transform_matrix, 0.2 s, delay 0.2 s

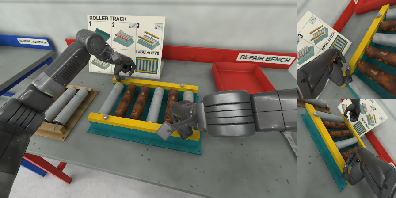R 414 -13 76, 1 -1 -100, 88 48 0, 5, tips 18 32 107, 18 60 108, 7 45 63, -10 43 56, -22 42 51. L 644 231 77, 0 0 -100, -86 52 0, 15, tips 17 -26 107, 17 -68 107, 6 -43 74, -10 -40 66, -21 -39 59. Base. Camera 164 19 455, 68 16 -71, 20 -98 -3
right matrix: -0.483 0.876 0.007 0.414 0.875 0.483 -0.013 -0.013 -0.015 0.000 -1.000 0.076; gripper: 0.005; thumb: 0.018 0.032 0.107; index: 0.018 0.060 0.108; middle: 0.007 0.045 0.063; ring: -0.010 0.043 0.056; little: -0.022 0.042 0.051
left matrix: -0.515 -0.857 0.000 0.644 -0.857 0.515 0.005 0.231 -0.004 0.002 -1.000 0.077; gripper: 0.015; thumb: 0.017 -0.026 0.107; index: 0.017 -0.068 0.107; middle: 0.006 -0.043 0.074; ring: -0.010 -0.040 0.066; little: -0.021 -0.039 0.059
base: 0.000 0.000 0.000

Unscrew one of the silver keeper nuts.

right matrix: -0.483 0.876 0.008 0.414 0.875 0.483 -0.013 -0.012 -0.015 0.001 -1.000 0.075; gripper: 0.006; thumb: 0.018 0.031 0.107; index: 0.018 0.061 0.108
left matrix: -0.516 -0.857 0.001 0.644 -0.857 0.516 0.005 0.231 -0.004 0.002 -1.000 0.077; thumb: 0.018 -0.026 0.106; middle: 0.006 -0.044 0.074; little: -0.020 -0.039 0.059
